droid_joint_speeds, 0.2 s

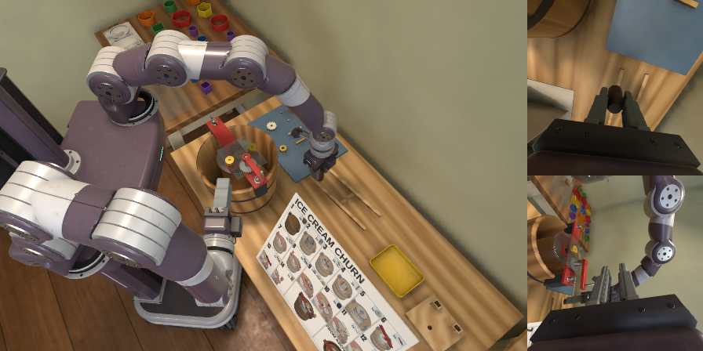R joints 13 28 47 102 -105 -91 93, 326 -24 388, -4 100 0, 0 0 100, 17. L joints -1 71 9 66 0 33 -44, 550 187 120, 1 0 -100, 71 70 0, 28. Torso joints 826. Base. Camera 499 -399 1078, -11 51 -86, 99 9 -8

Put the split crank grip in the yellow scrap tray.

[0.01, 0.00, 0.00, 0.00, -0.01, 0.00, 0.00, 0.82, 0.00, 0.01, -0.01, -0.01, 0.00, 0.01, 0.00, 1.00, 0.000, 0.120, -0.096, -0.09]
